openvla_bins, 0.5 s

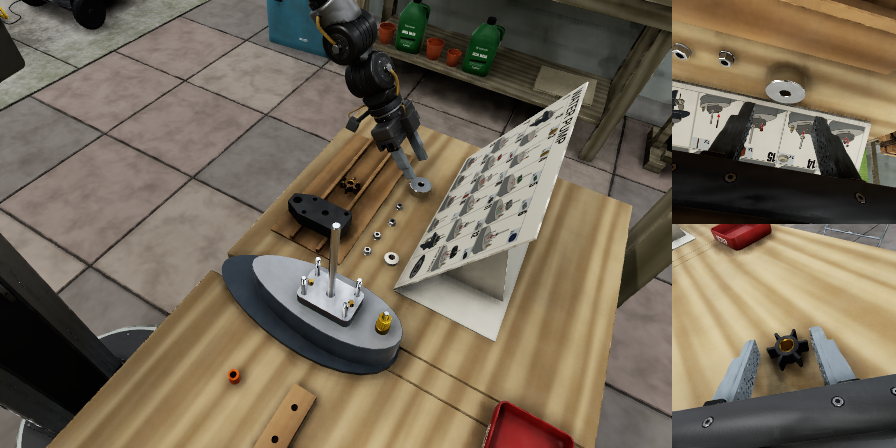R -60 521 398, 78 -3 63, 46 71 -54, 52. L 169 -128 890, 50 75 44, 49 -66 57, 58. Base. Camera 1468, 5 -63 -77

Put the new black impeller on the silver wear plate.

128 130 129 128 128 128 127 128 128 128 128 128 128 135 128 128 128
